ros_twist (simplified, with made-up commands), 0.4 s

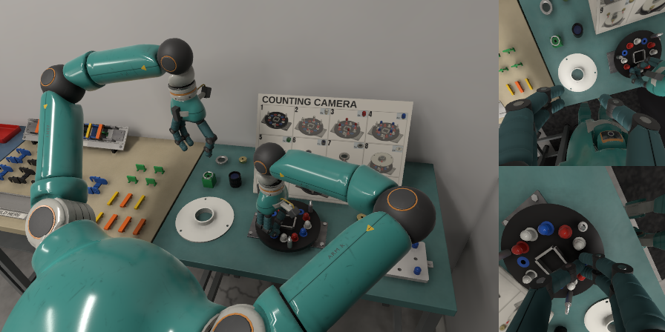R 434 -62 57, 1 1 -100, -98 20 -1, 0, tips 0 -4 144, 12 4 145, -12 4 146. L 415 140 261, 0 0 -100, 0 -100 0, 52, tips 0 35 146, 12 -34 147, -12 -34 147. Base. Camera -59 -406 789, 59 48 -65, 57 -82 -9

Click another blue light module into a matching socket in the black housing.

right_twist: {linear: {x: 0.000, y: 0.000, z: 0.054}, angular: {x: -0.02, y: 0.00, z: 0.02}}
right_gripper: {position: 0.000}
right_thumb: {thumb_x: 0.000, thumb_y: 0.000, thumb_z: 0.000}
right_index: {index_x: 0.000, index_y: 0.000, index_z: 0.000}
right_middle: {middle_x: 0.000, middle_y: 0.000, middle_z: 0.000}
left_twist: {linear: {x: 0.000, y: 0.000, z: 0.000}, angular: {x: 0.00, y: 0.00, z: 0.00}}
left_gripper: {position: 0.052}
left_thumb: {thumb_x: 0.000, thumb_y: 0.000, thumb_z: 0.000}
left_index: {index_x: 0.000, index_y: 0.000, index_z: 0.000}
left_middle: {middle_x: 0.000, middle_y: 0.000, middle_z: 0.000}
cmd_vel: {linear: {x: 0.000, y: 0.000}, angular: {z: 0.000}}
